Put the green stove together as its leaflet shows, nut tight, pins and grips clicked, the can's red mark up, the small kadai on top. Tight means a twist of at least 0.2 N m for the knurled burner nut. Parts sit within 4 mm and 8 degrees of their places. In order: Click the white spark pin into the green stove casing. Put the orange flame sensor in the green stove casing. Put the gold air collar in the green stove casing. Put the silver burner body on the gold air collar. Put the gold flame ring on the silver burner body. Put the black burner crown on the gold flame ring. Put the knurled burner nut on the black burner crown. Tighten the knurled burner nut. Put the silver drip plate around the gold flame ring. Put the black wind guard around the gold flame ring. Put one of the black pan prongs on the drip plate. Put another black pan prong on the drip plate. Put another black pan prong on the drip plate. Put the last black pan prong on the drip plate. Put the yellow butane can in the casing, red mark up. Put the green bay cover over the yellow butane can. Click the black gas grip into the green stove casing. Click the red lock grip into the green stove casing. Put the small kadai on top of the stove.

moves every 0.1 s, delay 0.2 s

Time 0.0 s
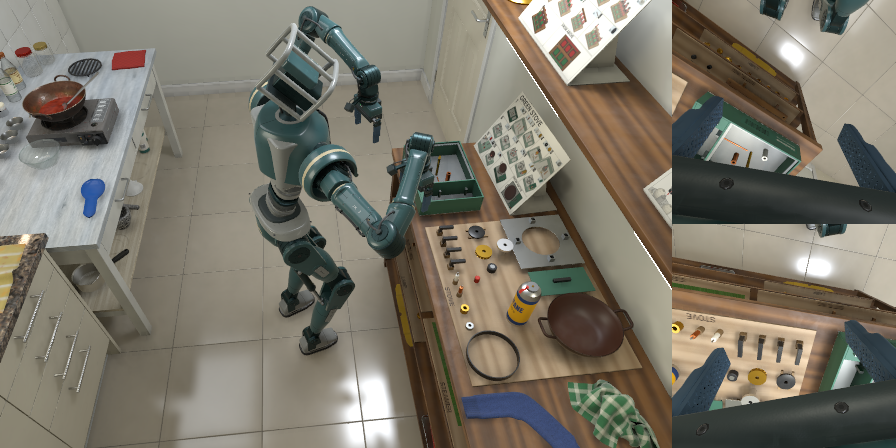C548 R560774521500600500452500588110e533747457 L526763591500600500452500588110e481692650

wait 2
B501497497
B502493494
B503490491
B503487489
B504484487
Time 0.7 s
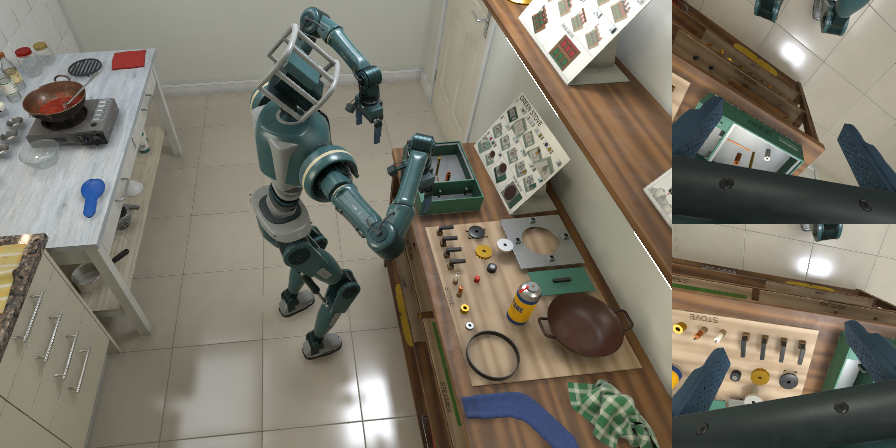C548 R561774518501600500454500589110e533747454 L528763589500600500453500588110e484692648

B505481484
B505479481
B506476479
B507473477
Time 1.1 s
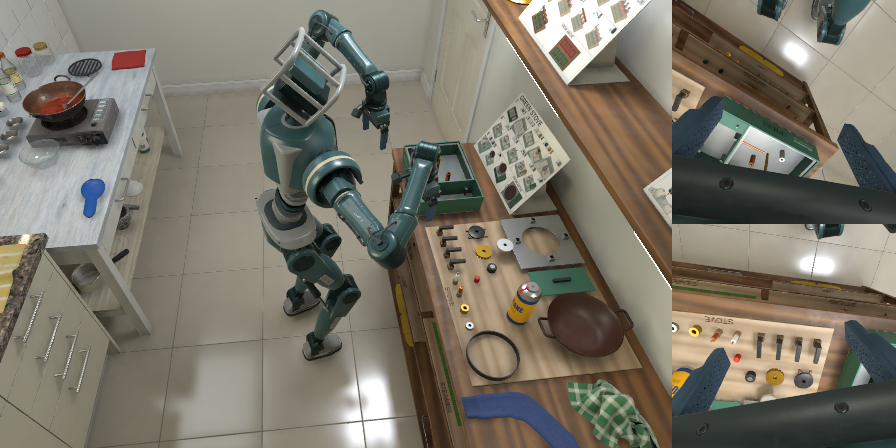C548 R564774508500600500458500591110e533747445 L534763580500600499457500590110e493692641

B507470475
B507468473
B508467471
B509465469
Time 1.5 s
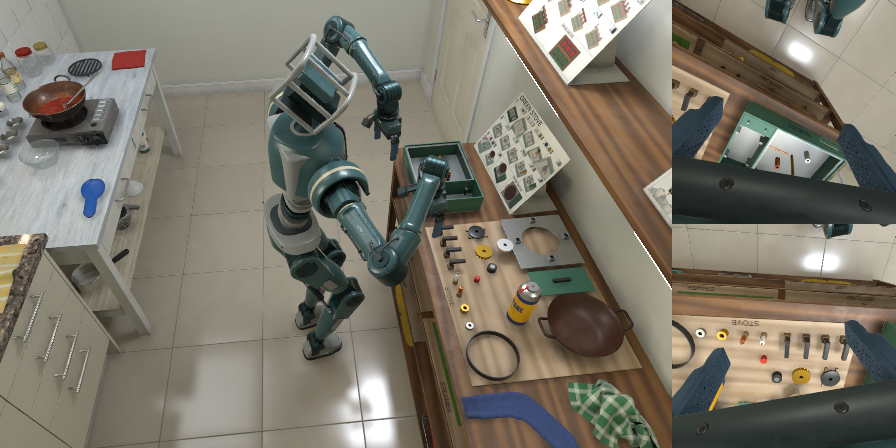C548 R568774491500600500464500593110e532747431 L542763565500600500464500593110e506692629

B509463468
B509461467
B509460466
B509459465
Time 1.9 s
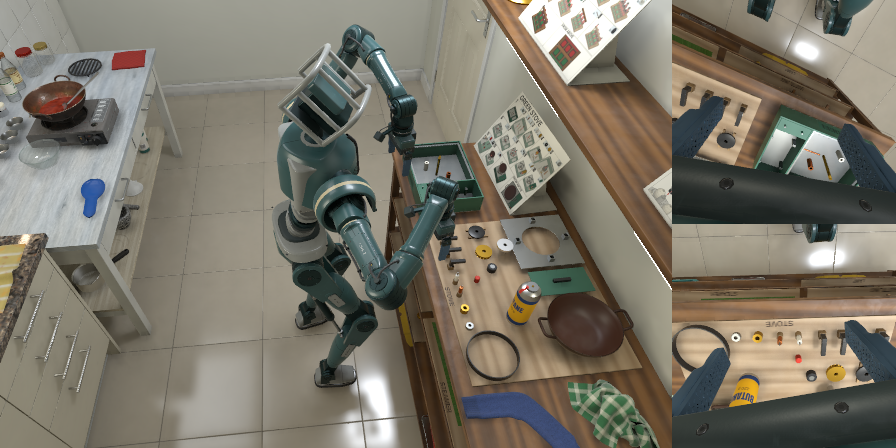C548 R570774469501600500473500596110e529747412 L552763545500600500472500596110e522692612

B510459464
B510459464
B510459465
B510458464
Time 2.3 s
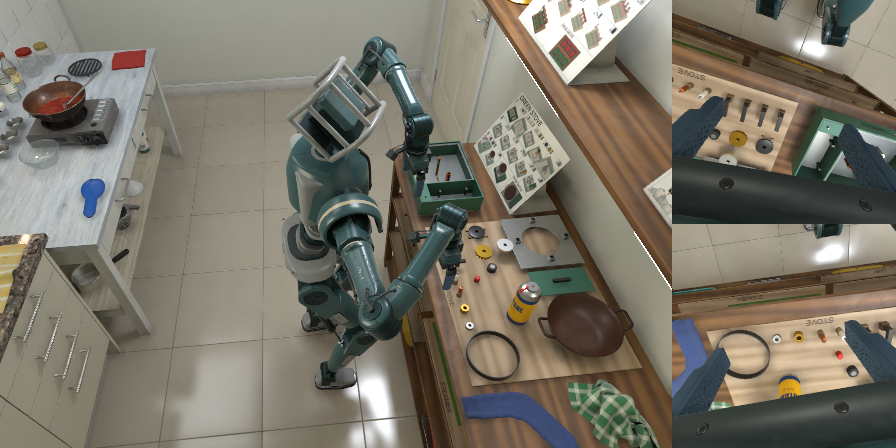C548 R571774444500600500483500599110e524747393 L561763522500600500482500598110e537692592

B509459465
B509460465
B509461466
B509462467
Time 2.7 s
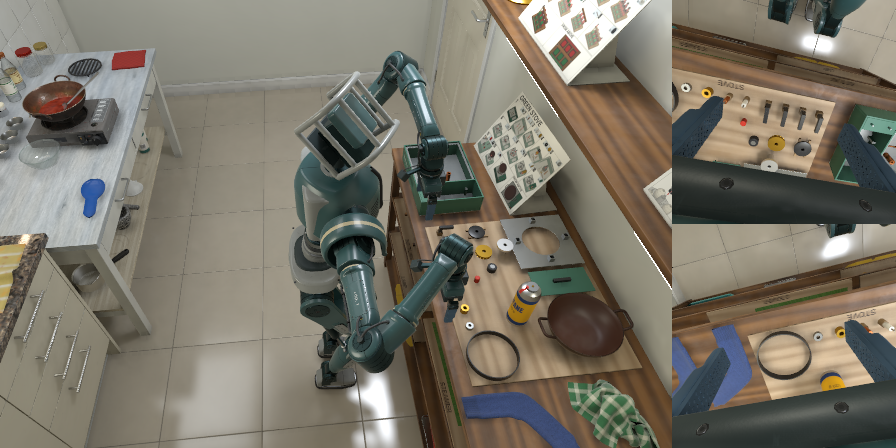C548 R569774420500600500493500600110e517747373 L567763498500600500493500600110e551692570

B509464469
B509465470
B508467471
B507469473
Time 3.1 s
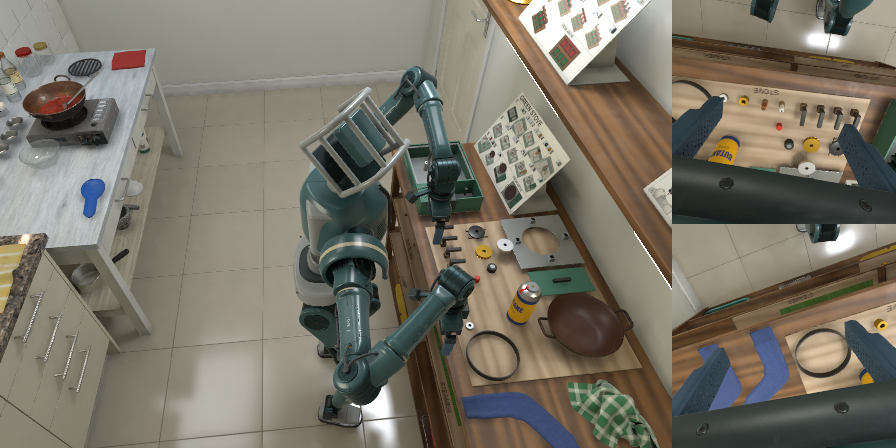C548 R565774398501600500503500600110e509747356 L570763476500600500502500600110e561692549

B507472476
B507474478
B506476479
B505479482
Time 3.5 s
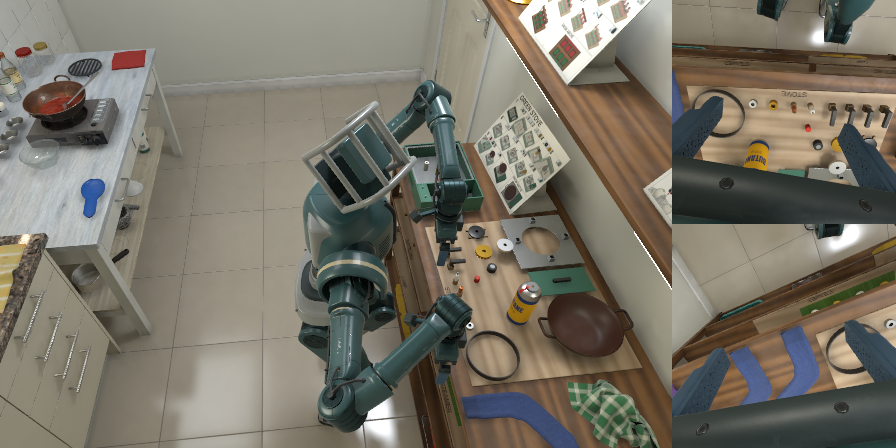C548 R560774381501600500510500599110e501747344 L571763459500600500509500600110e567692532

B504482484
B504485487
B503488490
B502492493
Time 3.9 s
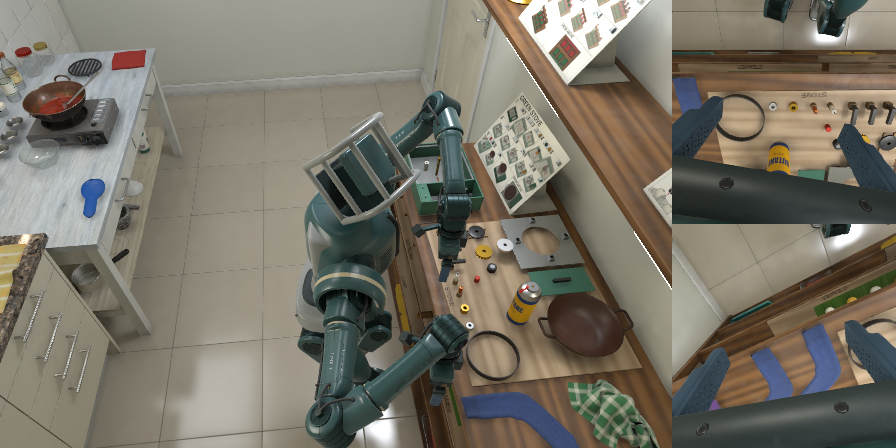C548 R557774371501600500515500599110e496747336 L571763448500600500514500599110e571692521

B501495495
hold
hold
hold
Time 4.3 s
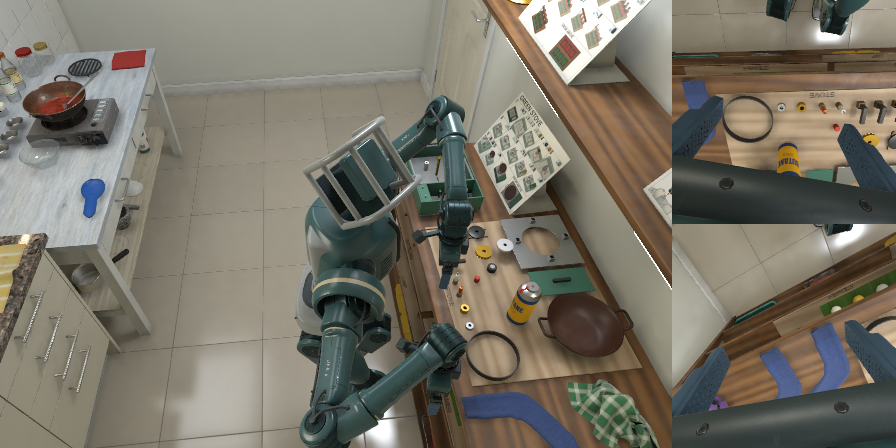C548 R555774367500600500516500599110e494747334 L571763444500600500516500599110e572692517

L502496503500500500460
L505495507500500500460
L510509516500500500460
L515527525500499500460
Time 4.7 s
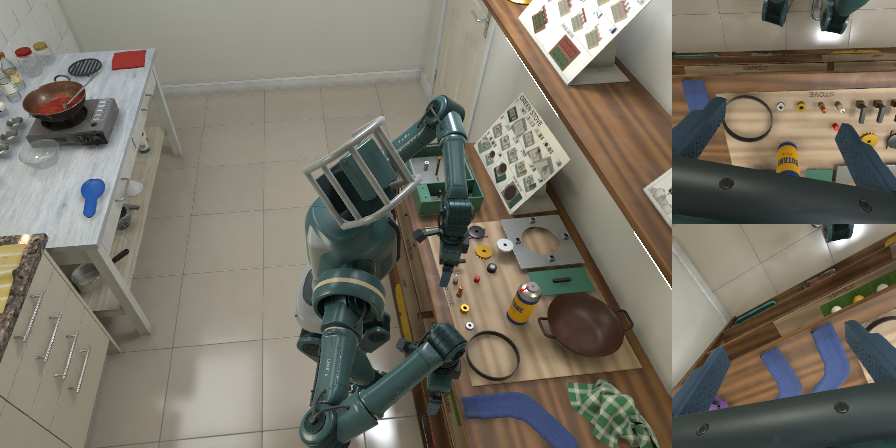C548 R555774367500600500516500599110e494747334 L572762445500600500515500599096e572692519

L519538530500498500460e512510522
L521540531500497500460e511511521
L521541531500496500465e512513520
L521541530500495500500e512514518
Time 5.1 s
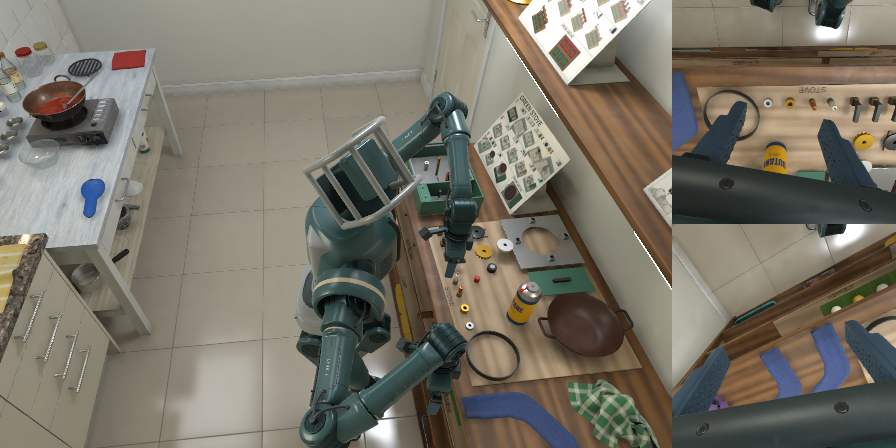C548 R555774367500600500516500599110e494747334 L579775457500600500513501599060e577696528

L521541530500495500500e511514516
L520541529500494500500e511515515
L519541530500493500500e511516514
L519541531501493500500e514522517
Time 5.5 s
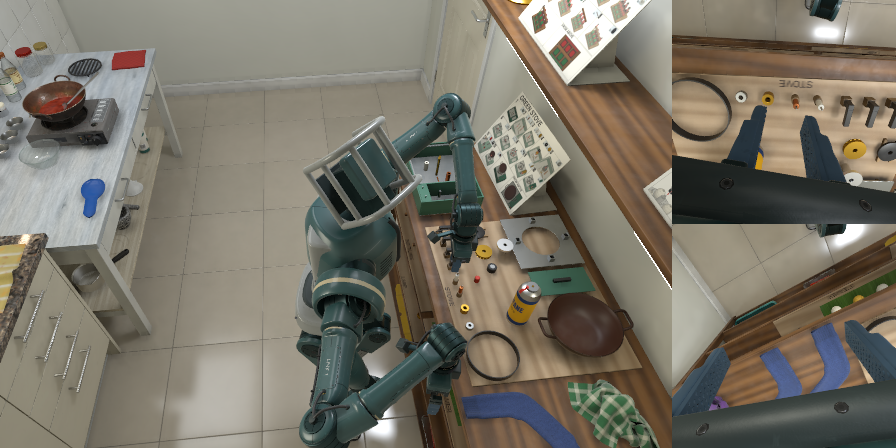C548 R555774367500600500516500599110e494747334 L588793469499600499505501600034e582702535

L519543530501493500500e519534523
L519544527500492500500e521546528
L517545524500492500500e519551529
L514542520500494499500e514550525
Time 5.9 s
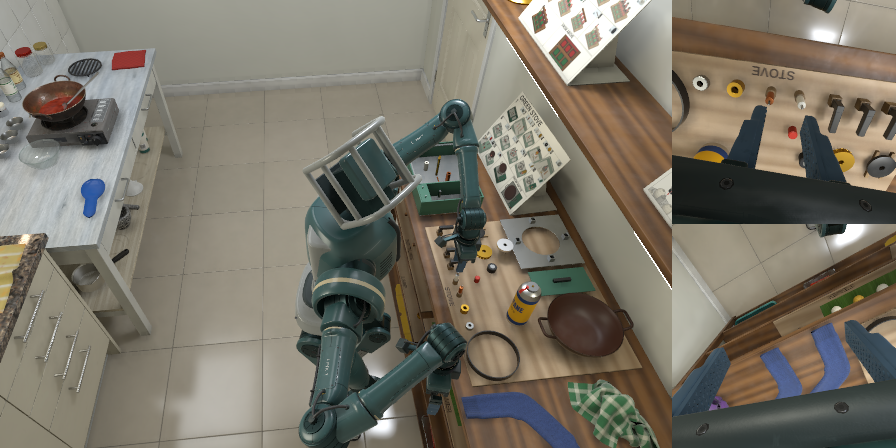C548 R555774367501600500516500599110e494747334 L596811481499600500495500600034e589716544

L507534512e510540516
L502523504500499499500e506525506
L499512500
hold
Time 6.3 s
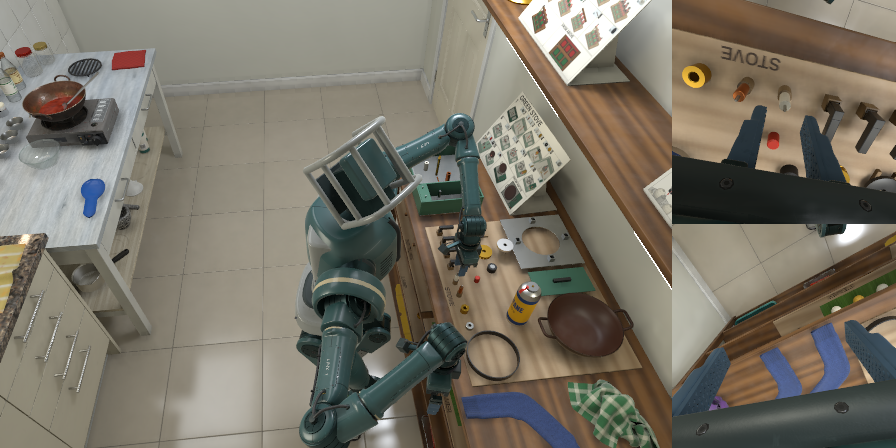C548 R555774368500600500516500599110e494747334 L600825487499600500489500599034e594733551

L500500500
hold
L500501500
L499506500e502509502
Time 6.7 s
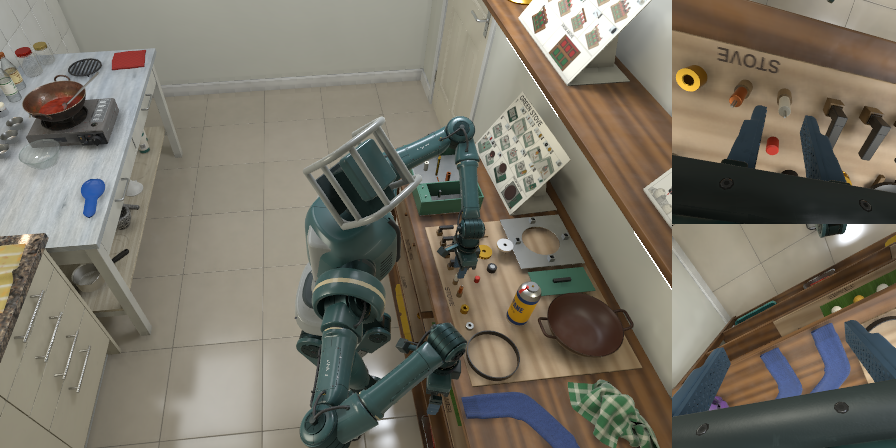C548 R555774367500600500516500599110e494747334 L599826487500600500489500599034e594733551

L498513500e503517504
L499517501e504519500
L500517500500500500489
L500516500
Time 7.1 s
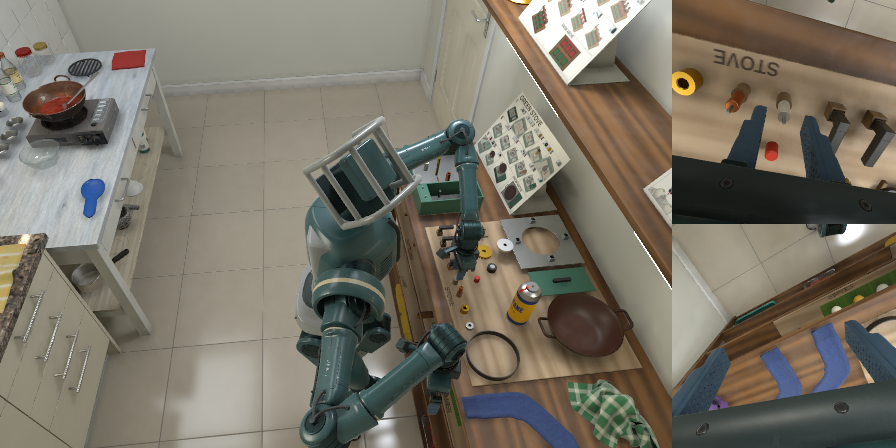C548 R555774367500600500516500599110e494747334 L599831487499600500489500599034e595739552

L499515500
L500509500
L500503500
hold
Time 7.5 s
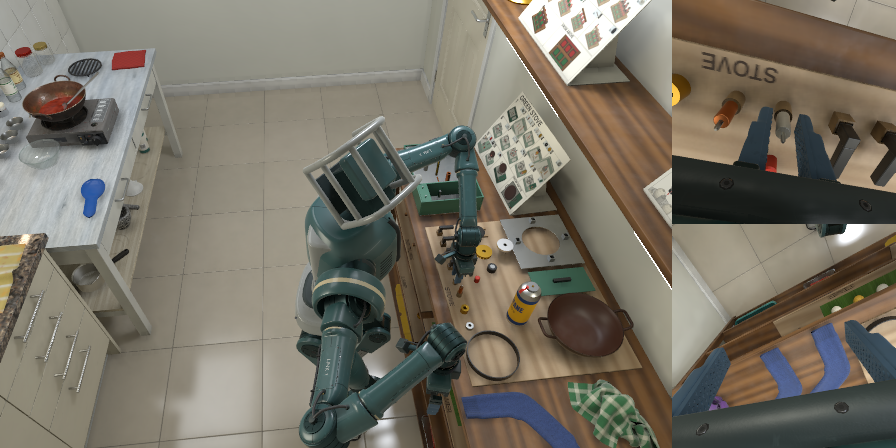C548 R555774367500600500516500599110e494747334 L599837487499600500489500599023e597742550

L500500500500500500484
L500500500
hold
hold
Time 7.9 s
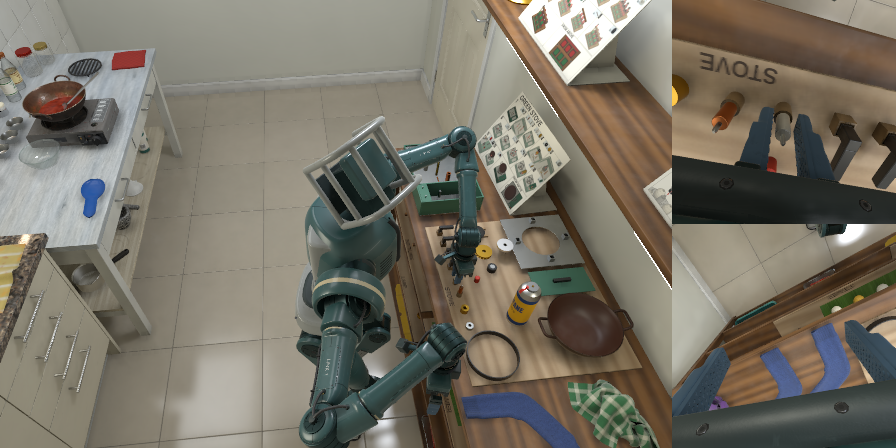C548 R555774367500600500516500599110e494747334 L599837487500600500489500599013e597742551

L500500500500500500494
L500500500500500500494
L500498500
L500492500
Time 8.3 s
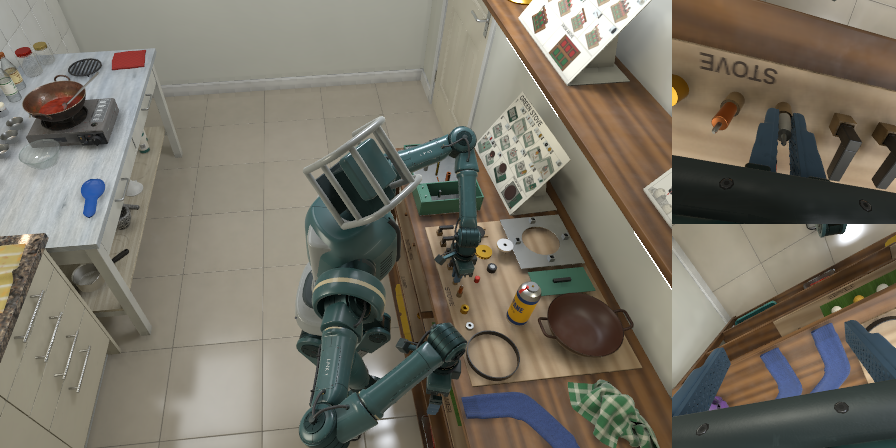C548 R555774367500600500516500599110e494747334 L599837487499600500489500599011e597742551

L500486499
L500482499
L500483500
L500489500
